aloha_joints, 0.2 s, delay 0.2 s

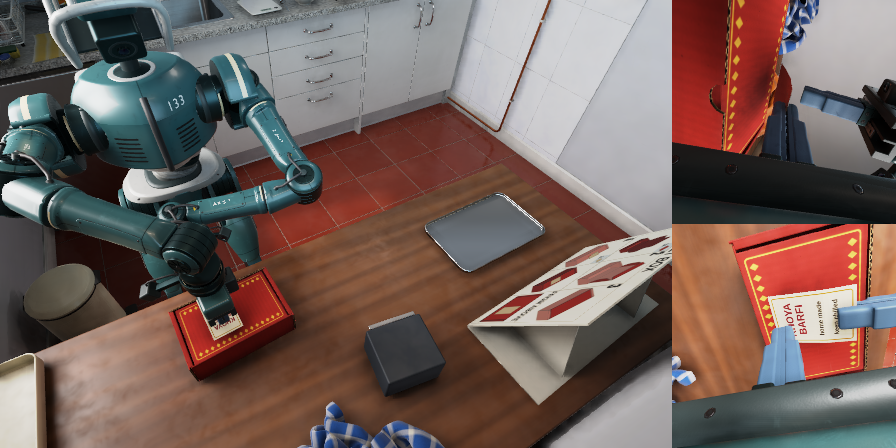R joints 110 1 -117 55 -58 81 -47, 561 -10 985, 0 1 -100, -100 -7 0, 0. L joints 72 10 -98 112 -7 -106 7, 493 -16 964, 98 7 -21, 21 1 98, 0. Torso joints 357. Base. Camera 963 12 1637, -58 32 -75, 47 88 1
[1.250, 0.179, -1.711, 1.953, -0.131, -1.855, 0.124, 0.00, 1.920, 0.019, -2.045, 0.967, -1.011, 1.412, -0.820, 0.00, 0.357, 0.000, 0.000, 0.000]

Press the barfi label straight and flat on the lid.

[1.229, 0.179, -1.731, 1.938, -0.154, -1.845, 0.141, 0.00, 1.899, 0.024, -2.053, 0.982, -1.024, 1.386, -0.813, 0.00, 0.357, 0.000, 0.000, 0.000]
